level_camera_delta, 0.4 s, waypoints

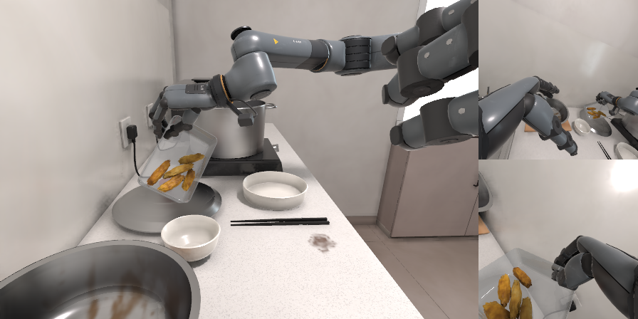R -157 143 579, -52 79 33, -85 -45 -28, 0, tips 17 40 122, 24 55 124, 6 52 124, -13 49 121. L 141 11 152, -25 53 81, 97 18 18, 96, tips 17 13 122, 29 -106 124, 6 -107 125, -18 -107 121. Camera 371, 0 33 94, 100 -1 0

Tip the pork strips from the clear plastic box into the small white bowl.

R499500499500500500500t502524489i499486493m500492496r500498499 L501500500
